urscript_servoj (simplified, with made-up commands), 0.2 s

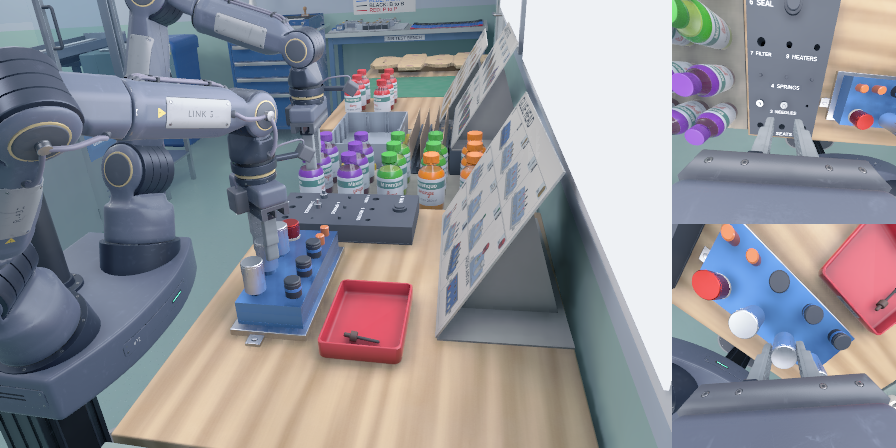R joints -5 41 45 97 -43 75 -160, 400 7 59, 0 0 -100, 73 -68 0, 33. L joints -7 9 -10 100 -20 71 4, 408 294 107, 0 0 -100, 1 -100 0, 28. Torso joints 456. Base. Camera 720 -724 475, -23 87 -44, 97 23 -7
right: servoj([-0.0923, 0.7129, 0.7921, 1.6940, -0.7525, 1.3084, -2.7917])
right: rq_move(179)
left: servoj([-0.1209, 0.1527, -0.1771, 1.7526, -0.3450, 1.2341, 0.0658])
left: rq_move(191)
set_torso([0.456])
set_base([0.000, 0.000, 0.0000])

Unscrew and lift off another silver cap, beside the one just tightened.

right: servoj([-0.0807, 0.7217, 0.8116, 1.6915, -0.7644, 1.3194, -2.8868])
right: rq_move(144)
set_base([0.000, 0.000, -0.0002])
